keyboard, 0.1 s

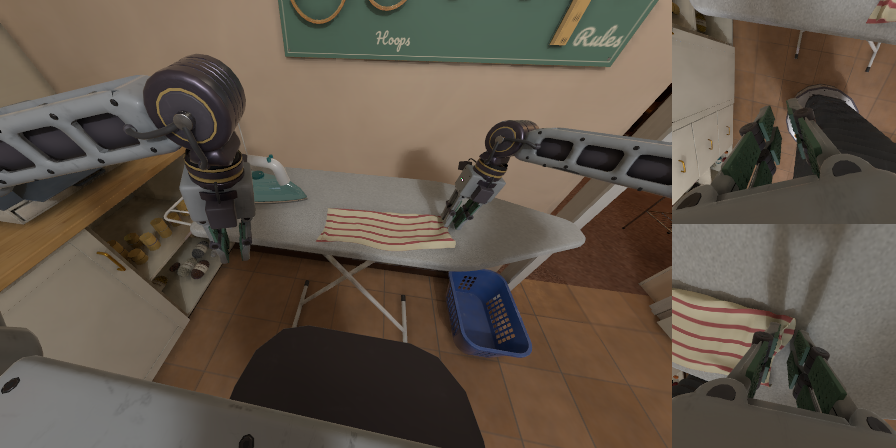R 328 436 454, -18 98 -2, 97 17 -16, 22. L -178 303 249, -18 98 1, 94 17 30, 20. Camera 1345, 0 71 70, 100 0 0

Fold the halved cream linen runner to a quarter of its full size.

R> d5 r6 s5 l3
